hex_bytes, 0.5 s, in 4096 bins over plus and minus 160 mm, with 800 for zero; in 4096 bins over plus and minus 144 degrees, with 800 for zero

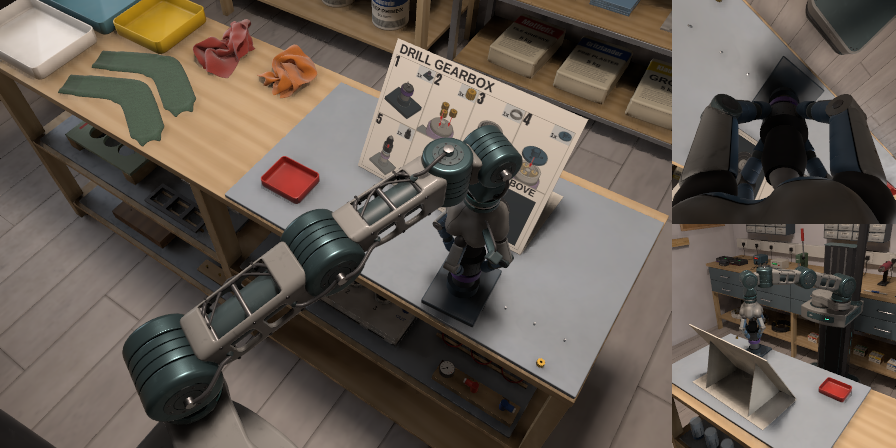R 189 928 612, 0 100 0, -77 0 63, 52, tips 0 -35 156, 35 0 157, 0 36 157, -35 0 157. Camera 1063, -5 80 60, 100 6 0

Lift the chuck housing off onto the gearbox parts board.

7F98087CE8008007F6C53800800800800800800800800800800800800
